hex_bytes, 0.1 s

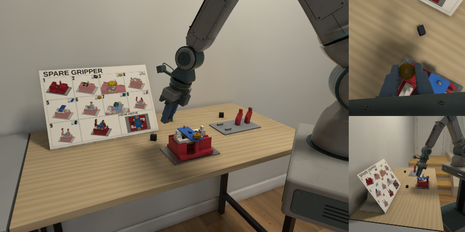R -23 288 763, -31 93 18, 52 1 85, 24. Base. Camera 415, 0 34 94, 100 -1 0

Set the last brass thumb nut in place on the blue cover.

78D8C88037F1811830FF5800800800
